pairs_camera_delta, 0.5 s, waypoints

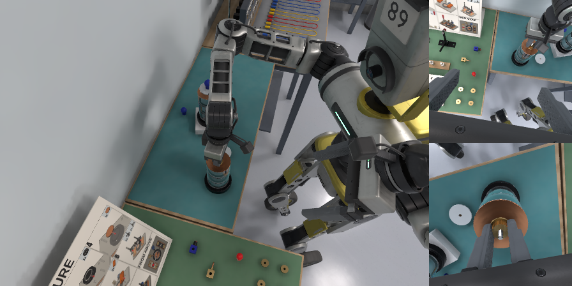R 12 47 804, 0 54 84, -31 80 -51, 20. L 184 72 478, -55 27 79, 35 -79 51, 110. Base. Camera 867, -1 -54 -84

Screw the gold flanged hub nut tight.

R: position x=+1 y=+1 z=+2 rotation rx=+0.2 ry=+23.5 rz=+36.4 grip=-20 | L: position x=+0 y=+0 z=+0 rotation rx=-0.1 ry=+0.0 rz=-0.1 | base forward=+0 left=+0 turn_left=+0.0
